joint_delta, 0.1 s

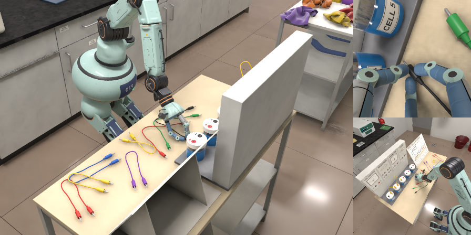R joints 30 34 118 -20 -31 -165, 511 -285 14, 70 -26 -67, -62 24 -74, 11, tips 0 -14 145, 13 5 144, -12 5 144. Torso joints 205. Base. Camera 1004 -1303 984, -37 70 -61, 88 48 2

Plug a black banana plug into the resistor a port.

R500501500501500499489t500504498i492498497m506499497 B500500500
